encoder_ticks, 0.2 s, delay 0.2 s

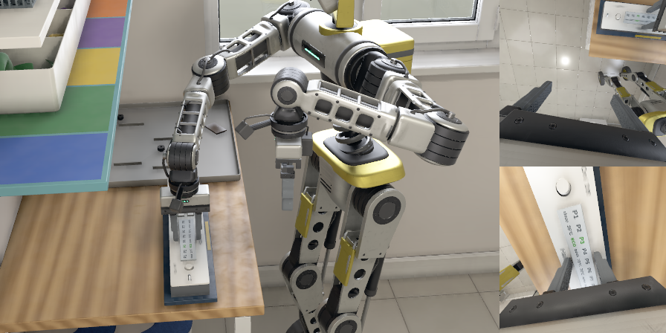R joints 76 -14 -100 45 84 -75 -13, 480 103 60, 0 1 -100, 96 -29 0, 42. L joints 109 80 -88 111 -79 107 -172, 358 380 319, 0 0 -100, -42 -91 0, 110. Torso joints 481. Base. Camera 894 1469 1075, -33 -80 -51, -92 39 -1
2908,1890,916,2555,3008,1191,1903,42,3283,2957,1043,3311,1145,3270,88,110,481,0,0,2048

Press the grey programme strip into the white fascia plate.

2950,1979,934,2714,3008,1154,1954,47,3284,2956,1043,3312,1146,3271,90,110,481,0,0,2048
